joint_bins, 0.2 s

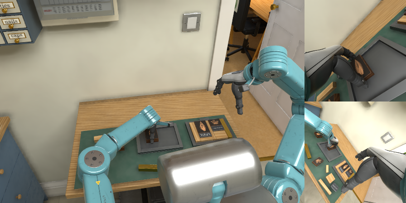R joints 149 57 -68 111 105 -115 58, 386 -270 1213, 0 0 -100, 100 0 0, 96, tips 15 -12 123, 21 106 124, 4 106 125. L joints 116 -2 -100 68 73 -63 58, 631 -90 921, 1 1 -100, -95 32 -1, 89, tips 15 5 125, 21 -99 126, 4 -99 125. Torso joints 180. Camera -67 227 1729, 70 -33 -63, -45 -89 -3

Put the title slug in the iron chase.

128 128 128 128 128 128 128 236 128 135 129 128 121 129 128 121 128 132 128 132 126 131 124 124 239 128 128 128 128 128 128 128 128 128 128
